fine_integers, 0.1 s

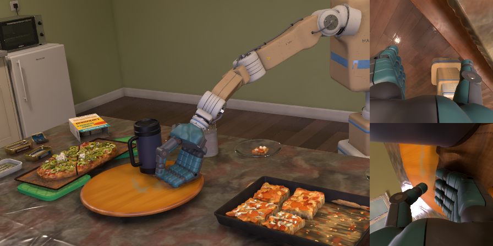R 449 -941 73, 30 -65 -70, -28 64 -72, 19, tips 0 -24 180, 43 21 184, 14 21 184, -14 21 184, -43 21 184. L 652 241 94, -2 0 -100, 0 -100 0, 156, tips 0 97 180, 43 -93 183, 14 -93 183, -14 -93 183, -43 -93 183. Camera 1952 -1021 728, -95 10 -31, 13 99 -9
44868,-94092,7261,-5753,26863,-11370,1937,0,-2394,18028,4273,2123,18361,1424,2123,18361,-1425,2123,18361,-4273,2123,18361,65183,24126,9416,-31387,-2,312,15640,0,9662,18023,4273,-9338,18343,1424,-9338,18343,-1424,-9338,18343,-4273,-9338,18343

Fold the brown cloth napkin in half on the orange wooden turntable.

45308,-93356,7169,-5745,26858,-11371,1997,0,-2451,18044,4273,2200,18274,1424,2133,18387,-1424,2133,18387,-4273,2133,18387,65181,24109,9421,-31388,0,317,15640,0,9662,18023,4273,-9339,18343,1424,-9339,18343,-1424,-9339,18343,-4273,-9339,18343
